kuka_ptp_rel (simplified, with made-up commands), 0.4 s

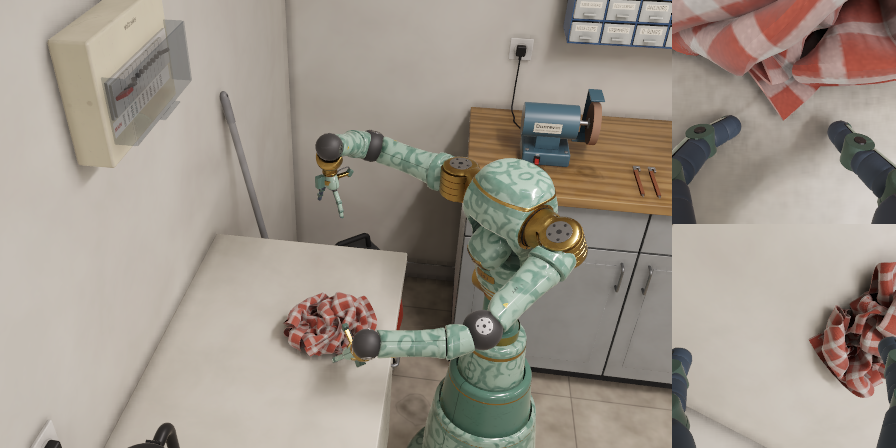R joints 92 76 -63 107 -82 115 123, 329 -328 1149, 0 0 -100, 0 100 0, 83, tips 0 -50 96, 0 49 97. L joints 65 8 -65 51 91 -71 21, 473 -58 917, -11 -60 -79, -99 17 0, 40, tips 0 26 97, 0 -25 97. Torso joints 437. Camera 1179 923 2169, -46 -67 -58, -82 57 -1

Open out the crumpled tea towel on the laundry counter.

R: PTP_REL {A1 -0.02, A2 -0.06, A3 -0.03, A4 -0.18, A5 -0.08, A6 -0.01, A7 -0.13}
L: PTP_REL {A1 -0.63, A2 -3.65, A3 -0.42, A4 -3.92, A5 -0.94, A6 1.72, A7 -0.91}
L: GRIP(40.4)
